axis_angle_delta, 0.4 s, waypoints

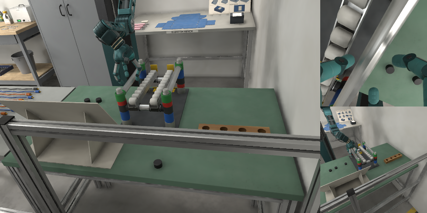R 327 -440 168, 0 0 -100, -94 -33 0, 67, tips 0 -42 152, 36 21 152, -36 21 152. Base. Camera 1073 -1198 664, -51 67 -54, 83 55 -11

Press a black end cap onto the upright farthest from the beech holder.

position: -0.6 0.1 4.4; rotation: 0.03 0.10 -0.99 1.8; gripper: 6.6; thumb: 0.0 0.1 0.0; index: -0.1 0.0 0.0; middle: 0.1 0.0 0.0
base: 0.0 0.0 0.0
